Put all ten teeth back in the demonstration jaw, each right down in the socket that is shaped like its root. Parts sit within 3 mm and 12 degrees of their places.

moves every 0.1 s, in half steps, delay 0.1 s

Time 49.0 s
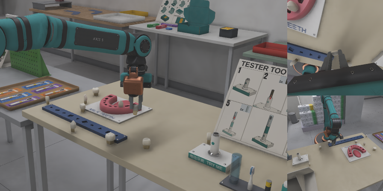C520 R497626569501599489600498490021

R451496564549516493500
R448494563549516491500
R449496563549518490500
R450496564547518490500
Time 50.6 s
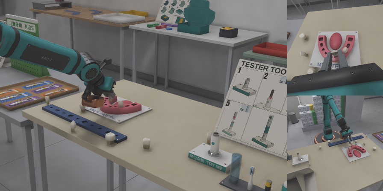C520 R471628605532569565590498457021

hold
hold
hold
hold
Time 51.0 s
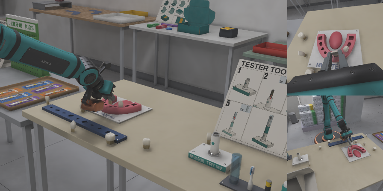C520 R471631605533568566590498457021

R499498498
R497500499498498501500
hold
R497502499
R498504501
R497506499500498500500
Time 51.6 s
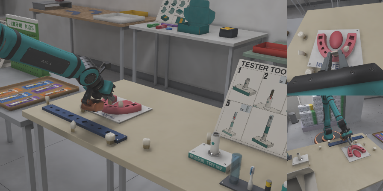C520 R471632605532569565591498458021

R499508498
R499506498
R499506498
R499506498
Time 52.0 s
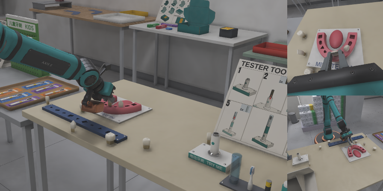C520 R471633606532569565591498458021

R499508498
R499508498
R499508498
R499506498
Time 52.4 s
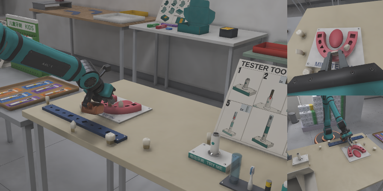C520 R471635606531569565591498458021

R499506498
R499506498
R500506500
R500506500
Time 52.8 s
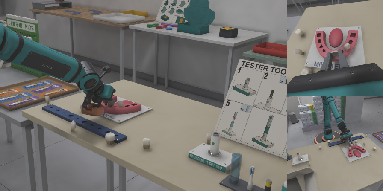C520 R471636606532569565591498458021

R500506500
R499508498
hold
R499498498
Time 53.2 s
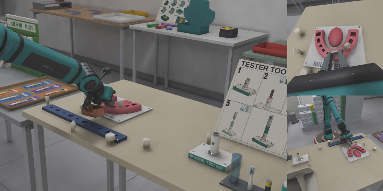C520 R471637606532569566591498458021

hold
hold
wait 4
R499496498
R499496498500500500514
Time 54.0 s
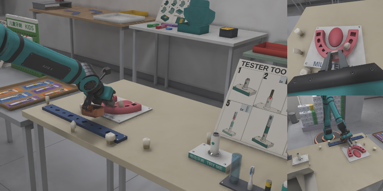C520 R471637606532569566591498458021

R499496498500500500508
hold
hold
R499494498
R499488498
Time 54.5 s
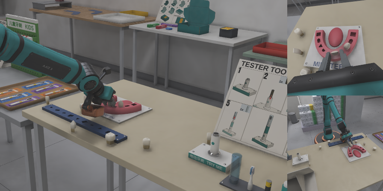C520 R471637606532569565591498458029

R499478498
R499464498
R497454499
R499454498
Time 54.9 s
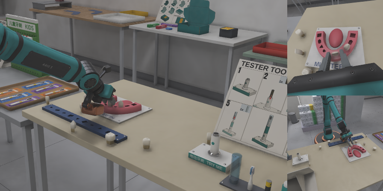C520 R471635606531569565591498458029

R499460498
R499474498
hold
hold
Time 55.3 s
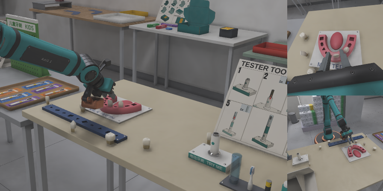C520 R471629606532569565591498458029

hold
R495492502496500502500
R486488508493498503500
R476482519484496507500
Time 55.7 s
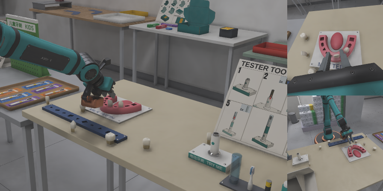C520 R470628606531569565591498458029

R465478529476494510505
R454482540465492515500
R442490548459492517504
R438498554454490519500
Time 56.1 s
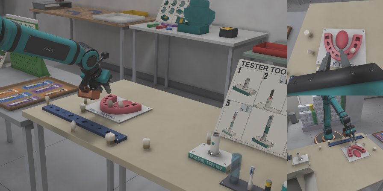C520 R464625611525580555592498462029

R436500555453490518500
R435502555452490520500
R436504553452490520500
R436504552452490519500
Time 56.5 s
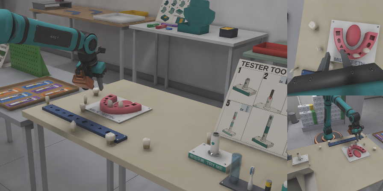C520 R454625620513593534594499467033

R438504553453490518500
R446510547459490515500
R454518539464492513500
R466532527476494509500
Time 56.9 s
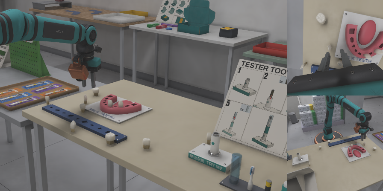C520 R445627628503599510596499472033

R478542517483496507500
R488550508
R492552502
R496554499
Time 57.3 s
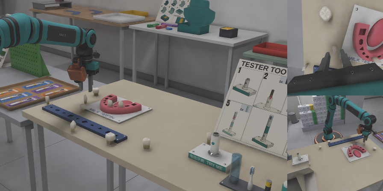C520 R441634632500600500597500474033

R499550496
R499540496
R499528496
R499514496
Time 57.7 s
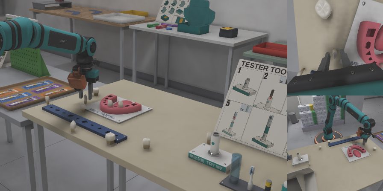C520 R441642631499600500597500475033

hold
hold
hold
R499496498500498500496
R498496499500496500500
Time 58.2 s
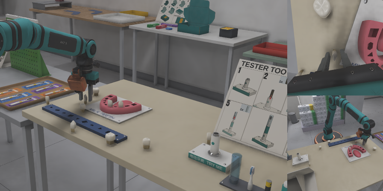C520 R441644631500600500597500475033

R498496499500496500496
hold
R500496498500498500496
hold
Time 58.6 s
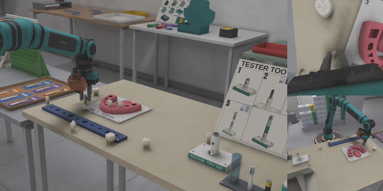C520 R441644631499600500597500476025

hold
hold
R500496498502500500496
hold
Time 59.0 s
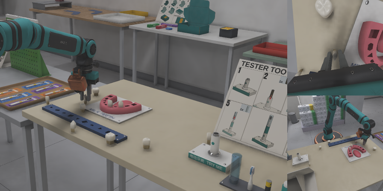C520 R441644631499600500597500477017

R499496496500500500496
hold
R500498498500500500497
hold
R500498498500500500497
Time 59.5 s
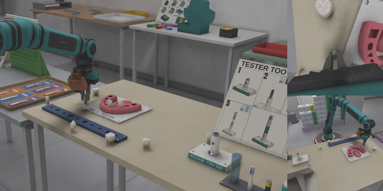C520 R441644631500600500597500477012

hold
hold
R500498498500500500497
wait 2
R500496498
R499494496
R500492498
R500490498
hold
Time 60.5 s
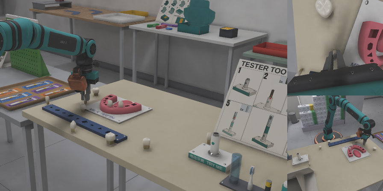C520 R441643631499600500597500477012

hold
hold
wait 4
R499482496
R499466496
